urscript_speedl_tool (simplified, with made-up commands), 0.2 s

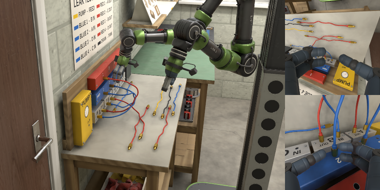R -118 612 1564, -27 88 -38, -11 -42 -90, 24, tips 0 -21 129, 12 20 131, -12 20 131. L 104 472 1172, -15 90 42, -35 35 -87, 24, tips 0 21 130, 12 -20 131, -12 -20 131. Base. Camera 1614, 1 40 92, 100 -2 0

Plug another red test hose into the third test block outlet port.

right: speedl(in_tool([0.097, -0.106, -0.155, 0.04, 0.00, -0.05]), a=5)
right: rq_move(207)
right: set_thumb([0.000, 0.000, 0.000])
right: set_index([0.000, 0.000, 0.000])
right: set_middle([0.000, 0.000, 0.000])
left: speedl(in_tool([0.000, 0.000, 0.000, 0.00, 0.00, 0.00]), a=5)
left: rq_move(207)
left: set_thumb([0.000, 0.000, 0.000])
left: set_index([0.000, 0.000, 0.000])
left: set_middle([0.000, 0.000, 0.000])
set_base([0.000, 0.000, 0.00])
